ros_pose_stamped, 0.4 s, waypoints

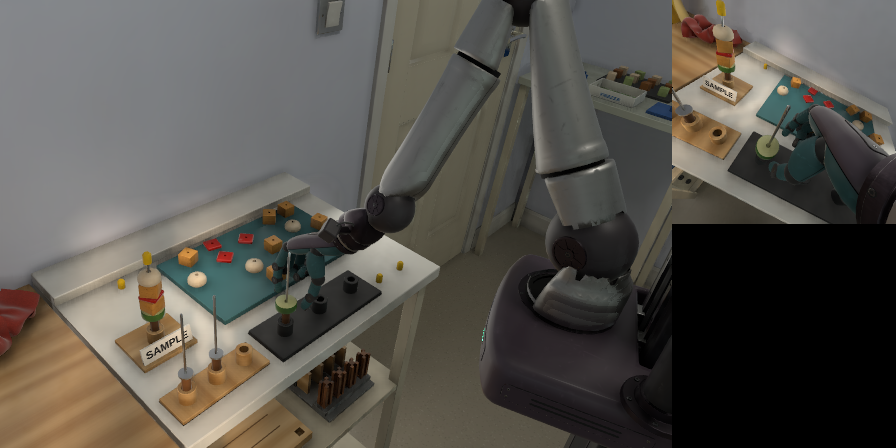R 473 67 77, 9 29 -95, 96 -27 1, 29, tips 15 16 124, 15 78 126, 6 44 74, -10 40 63, -22 39 57. Camera 158 738 710, 29 -78 -55, -91 -40 9
pose: {position: {x: 0.4728, y: 0.0671, z: 0.0767}, orientation: {x: -0.786, y: -0.599, z: -0.126, w: 0.092}}
gripper: {position: 0.0295}
thumb: {thumb_x: 0.0150, thumb_y: 0.0161, thumb_z: 0.1244}
index: {index_x: 0.0150, index_y: 0.0776, index_z: 0.1257}
middle: {middle_x: 0.0059, middle_y: 0.0436, middle_z: 0.0737}
ring: {ring_x: -0.0098, ring_y: 0.0404, ring_z: 0.0632}
little: {little_x: -0.0216, little_y: 0.0388, little_z: 0.0573}

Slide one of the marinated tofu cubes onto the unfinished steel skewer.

pose: {position: {x: 0.5224, y: -0.0204, z: 0.0667}, orientation: {x: -0.786, y: -0.598, z: -0.126, w: 0.094}}
gripper: {position: 0.0216}
thumb: {thumb_x: 0.0156, thumb_y: 0.0227, thumb_z: 0.1238}
index: {index_x: 0.0156, index_y: 0.0706, index_z: 0.1251}
middle: {middle_x: 0.0060, middle_y: 0.0437, middle_z: 0.0741}
ring: {ring_x: -0.0098, ring_y: 0.0404, ring_z: 0.0650}
little: {little_x: -0.0210, little_y: 0.0388, little_z: 0.0579}
